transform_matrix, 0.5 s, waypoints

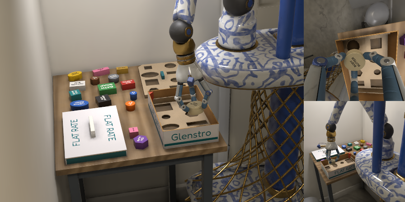R 298 291 119, -13 15 -98, 76 -62 -20, 49, tips 0 -32 147, 28 17 147, -28 16 146. Base. Camera 656 1690 959, -13 -86 -50, -98 18 -5
matrix: 0.634 0.762 -0.132 0.298 0.772 -0.616 0.153 0.291 0.035 -0.199 -0.979 0.119; gripper: 0.049; thumb: 0.000 -0.032 0.147; index: 0.028 0.017 0.147; middle: -0.028 0.016 0.146
base: 0.000 0.000 0.000

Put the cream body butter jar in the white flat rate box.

matrix: 0.635 0.760 -0.140 0.286 0.771 -0.615 0.163 0.299 0.038 -0.211 -0.977 0.114; gripper: 0.034; thumb: 0.000 -0.023 0.144; index: 0.018 0.010 0.143; middle: -0.017 0.010 0.143
